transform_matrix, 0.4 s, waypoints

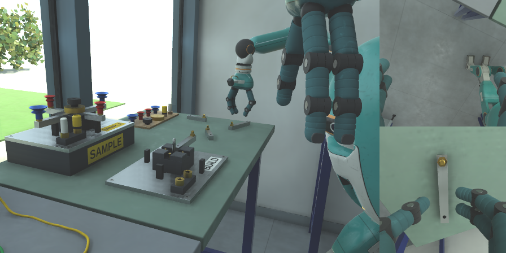R 336 -437 886, 1 0 -100, 75 -66 0, 32, tips 0 -25 146, 12 24 147, -12 24 147. L 392 465 1088, 0 0 -100, 0 -100 0, 126, tips 0 75 145, 12 -74 147, -12 -74 147. Base. Camera 497 790 1150, 2 -96 -26, -100 -3 3
right matrix: 0.660 0.751 0.007 0.336 0.751 -0.660 0.005 -0.437 0.008 0.002 -1.000 0.886; gripper: 0.032; thumb: 0.000 -0.025 0.146; index: 0.012 0.024 0.147; middle: -0.012 0.024 0.147
left matrix: 1.000 0.001 0.001 0.392 0.001 -1.000 -0.001 0.465 0.001 0.001 -1.000 1.088; gripper: 0.126; thumb: 0.000 0.075 0.145; index: 0.012 -0.074 0.147; middle: -0.012 -0.074 0.147
base: 0.000 0.000 0.000

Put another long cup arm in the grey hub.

right matrix: 0.667 0.745 0.006 0.334 0.745 -0.667 0.004 -0.440 0.007 0.002 -1.000 0.878; thumb: 0.000 -0.025 0.145
left matrix: 1.000 0.001 0.000 0.392 0.001 -1.000 0.000 0.465 0.000 0.000 -1.000 1.088
